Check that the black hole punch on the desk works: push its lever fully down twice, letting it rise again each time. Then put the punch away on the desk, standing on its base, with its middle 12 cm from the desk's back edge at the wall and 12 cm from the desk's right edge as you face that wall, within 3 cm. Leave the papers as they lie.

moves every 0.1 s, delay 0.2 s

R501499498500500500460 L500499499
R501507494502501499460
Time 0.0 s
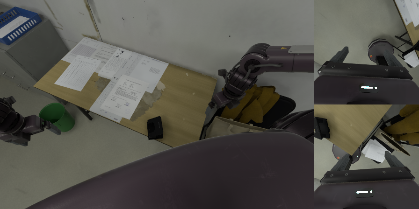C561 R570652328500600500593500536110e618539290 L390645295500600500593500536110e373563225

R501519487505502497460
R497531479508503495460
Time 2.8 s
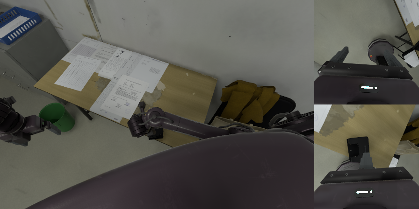C561 R501679322531587538592462511000e567618281 L390645295500600500593500536110e373563225

R501500499 L501500499
R501505500e497507499 L501505499e500507502
R501513500e497515499 L501512499e500514502
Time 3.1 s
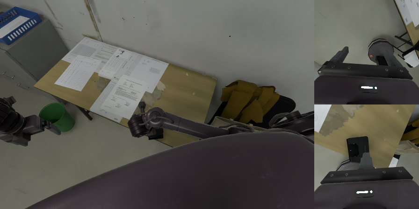C561 R501679322531587538592462511000e568618281 L390645295500600500593500536110e373563225

R501517499e498519500 L502516500e500519502
R501515500e499517500 L502514500e500517502
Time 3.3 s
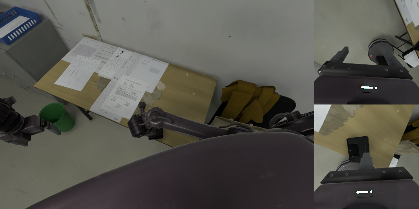C561 R501679322531587538592463511000e567618281 L390645295500600500593500536110e373563225

R501508500e498510500 L501508499e500510502
Re498502500 L501501499
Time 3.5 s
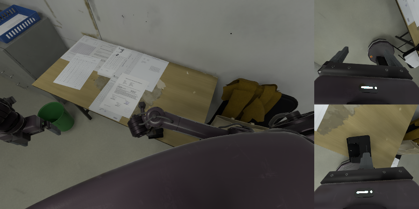C561 R501679322531587538592462511000e567618281 L390645295500600500593500536110e373563226

hold
hold
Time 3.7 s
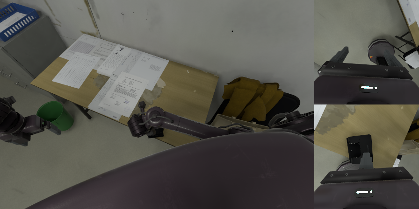C561 R501679322531587538592462511000e567619280 L390645295500600500593500536110e373562225

hold
R506509513
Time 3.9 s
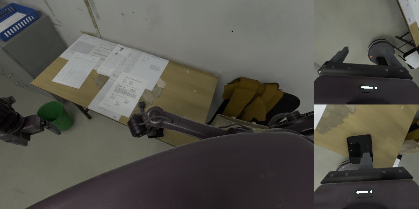C561 R501679322531587538592463511000e567619281 L390645295500600500593500536110e373562225

R511518525
R511520520500499500500
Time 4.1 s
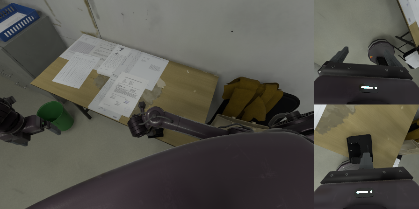C561 R501679322531587538592463511000e567619281 L390645295500600500593500536110e373563226

R507518506
R505515500
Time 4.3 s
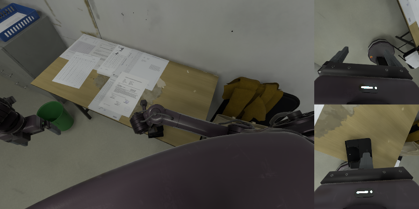C561 R503683328531587538592462511000e568617285 L390645295500600500593500536110e373563226

R504515499
R503516498
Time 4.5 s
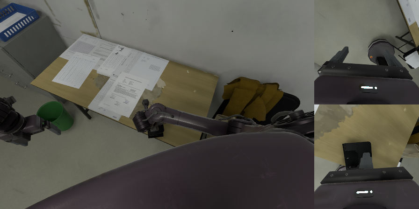C561 R504687330531587538592462512000e568615287 L390645295500600500593500536110e373563225

R502515498
R501512498
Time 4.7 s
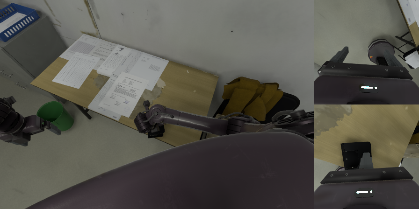C561 R505691330531587539592462512000e568614290 L390645295500600500593500536110e373563226

R501510498
R501511498
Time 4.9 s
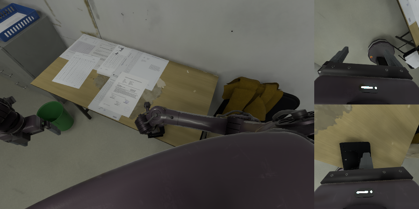C561 R505693330531587539592462511000e568614291 L390645295500600500593500536110e373563226

hold
hold
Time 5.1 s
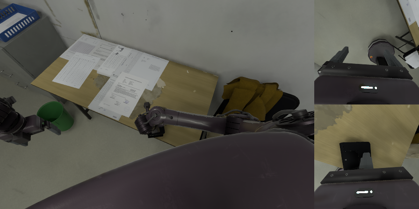C561 R505693331531586540592462511000e567614292 L390645295500600500593500536110e373563227

R500500498
R499488498
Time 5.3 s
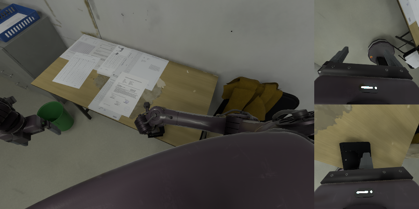C561 R505693331532586540592461511000e567614292 L390645296500600500593500536110e373563227

R497477498
R496474497
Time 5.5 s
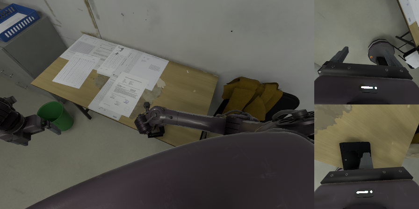C561 R505692331531587539592462512000e567614291 L390645295500600500593500536110e373563227

R499484497
hold
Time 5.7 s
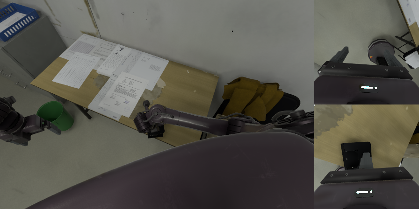C561 R504687330531587538592462512000e569615287 L390645295500600500593500536110e373563225

R501499500
hold
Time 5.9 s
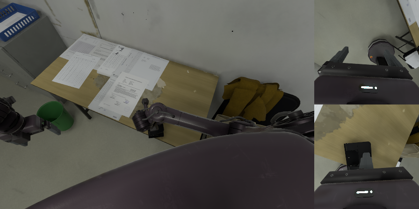C561 R504683329531587538592462512000e569616285 L390645295500600500593500536110e373562226

hold
hold
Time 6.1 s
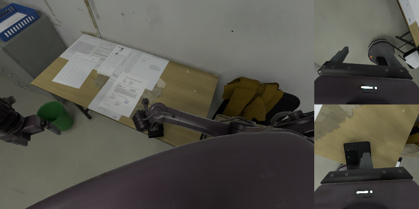C561 R504683330531587538592462512000e569616286 L390645295500600500593500536110e373563226

R500498498
hold
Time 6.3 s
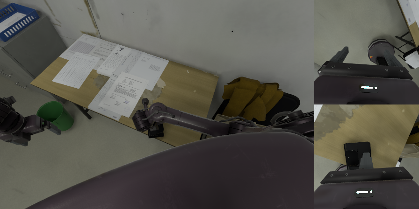C561 R504683329531587538592462512000e568616285 L390645295500600500593500536110e373563225

R500499499
hold
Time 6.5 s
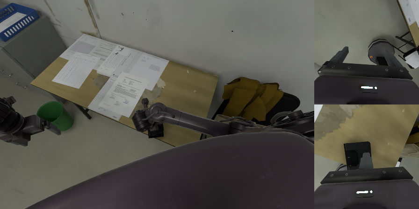C561 R503683329531587538592462512000e568616285 L390645295500600500593500536110e373563225

hold
hold
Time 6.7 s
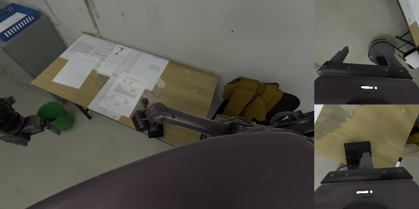C561 R503683329531587538592462512000e568617285 L390645295500600500593500536110e373563225

R505509501
R507518502500501501500
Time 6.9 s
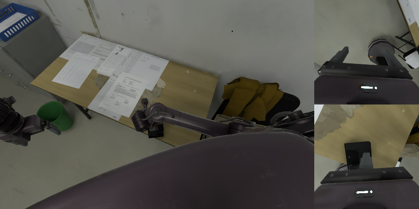C561 R503683329531587538592462512000e568617285 L390645295500600500593500536110e373563225

R507518502
R505516501
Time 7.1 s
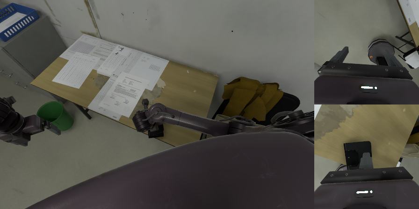C561 R504686330531587538592462512000e569616286 L390645295500600500593500536110e373563226

R504516501
R502515500
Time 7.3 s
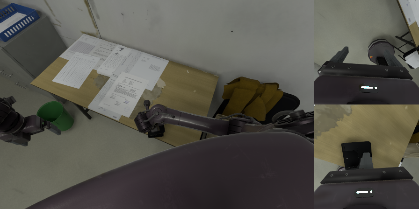C561 R505689330531587538592463511000e569615288 L390645295500600500593500536110e373563226

R501512500
R501511499
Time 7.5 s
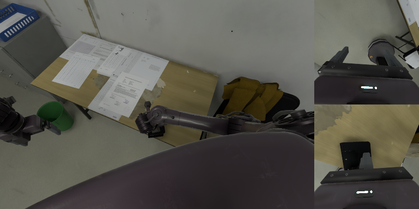C561 R505692330531587538592463511000e569614290 L390645295500600500593500536110e373563226

hold
hold
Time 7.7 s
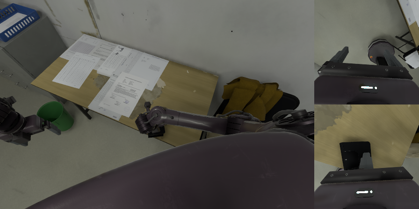C561 R505693331531587539592462511000e568614292 L390645295500600500593500536110e373563227

hold
hold
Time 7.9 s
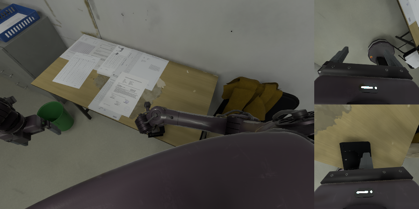C561 R505693331531587539592462511000e568614292 L390645296500600500593500536110e373563227

R500500499
R499489499
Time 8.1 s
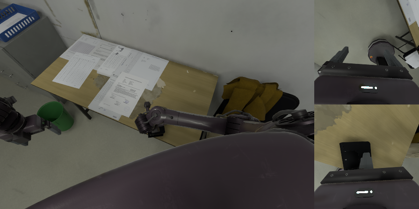C561 R505693331531587539592462511000e568614292 L390645296500600500593500536110e373563227

R497478499
R496475496
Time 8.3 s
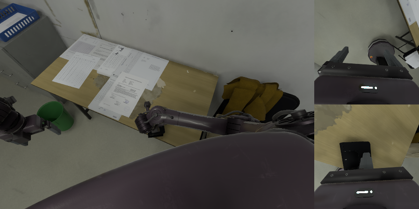C561 R505690330531587538592463511000e569615289 L390645295500600500593500536110e373563226

R496483488
R495493482500500500540
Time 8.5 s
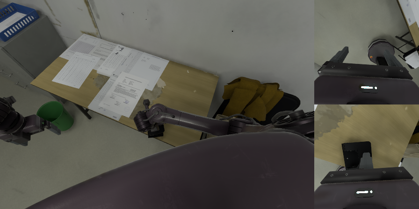C561 R504686330530587538592463511000e569615287 L390645295500600500593500536110e373563225

R496497487500500500540
R499497495500500500540
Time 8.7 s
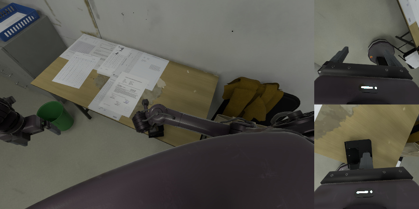C561 R503683326530587538592463511000e569617284 L390645295500600500593500536110e373562225

R500498499500500500540
R501499499500500500540
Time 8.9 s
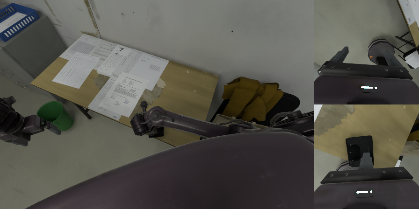C561 R502683325531587538592463511000e568617283 L390645295500600500593500536110e373563226

R501500499500500500540
R501500499500500500540
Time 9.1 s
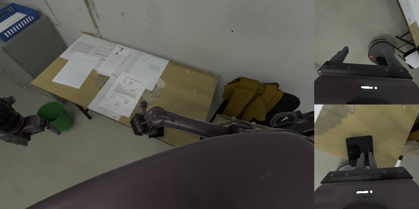C561 R502682325531587538592463511027e568617283 L390645295500600500593500536110e373563225

hold
hold
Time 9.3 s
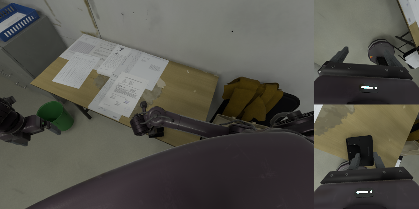C561 R502683325531587538592463511048e568617283 L390645295500600500593500536110e373563225

hold
hold
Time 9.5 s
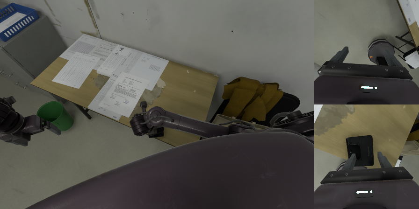C561 R502683325531587538592463511067e568617283 L390645295500600500593500536110e373563225

hold
R502500500
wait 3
R505509504
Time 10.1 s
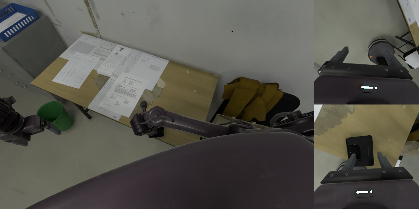C561 R502683325531587538592463511067e568617283 L390645295500600500593500536110e373563225

R508519508501500500500
R509520509
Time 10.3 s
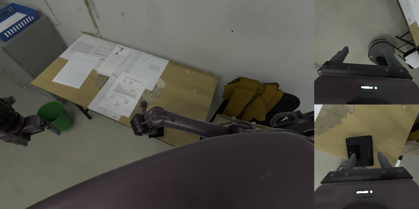C561 R502683325531587538592463511067e568617283 L390645295500600500593500536110e373563225

R507515508500500500486
R505510505
